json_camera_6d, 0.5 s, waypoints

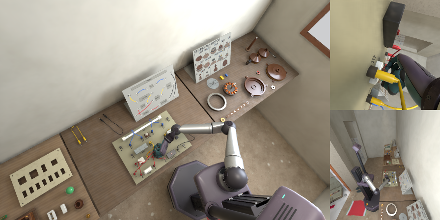R -89 300 1264, -92 27 28, 15 91 -39, 0, tips 15 37 105, 18 56 109, 7 45 63, -10 44 56, -22 42 51. Base. Camera 1323, 9 -40 -91
{"arm": {"position": [-0.089, 0.300, 1.264], "rotation": [0.366, 0.321, 0.874, 0.147, 0.907, -0.394], "gripper": 0.000, "thumb": [0.015, 0.037, 0.105], "index": [0.018, 0.056, 0.109], "middle": [0.007, 0.045, 0.063], "ring": [-0.010, 0.044, 0.056], "little": [-0.022, 0.042, 0.051]}, "base": [0.000, 0.000, 0.000]}

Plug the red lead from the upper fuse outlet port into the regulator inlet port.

{"arm": {"position": [-0.084, 0.295, 1.254], "rotation": [0.366, 0.315, 0.876, 0.148, 0.909, -0.389], "gripper": 0.011, "thumb": [0.018, 0.029, 0.107], "index": [0.017, 0.065, 0.108], "middle": [0.006, 0.044, 0.072], "ring": [-0.010, 0.042, 0.063], "little": [-0.022, 0.040, 0.056]}, "base": [0.000, 0.000, 0.000]}
